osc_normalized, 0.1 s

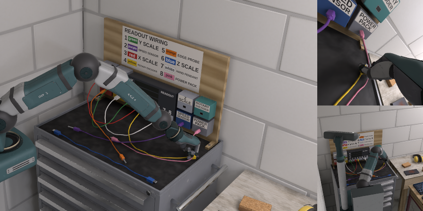R 631 -410 15, 6 -8 -99, 82 -56 10, 0, tips 55 56 111, 21 43 118, 5 40 64. Base. Camera -689 -1315 1118, 68 56 -48, 66 -75 6

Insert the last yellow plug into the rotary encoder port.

[0.013, -0.015, -0.004, -0.041, -0.027, 0.012, 1.00, 0.000, 0.000, 0.000, 0.000, 0.000, 0.000, 0.000, 0.000, 0.000, 0.000, 0.000, 0.000]
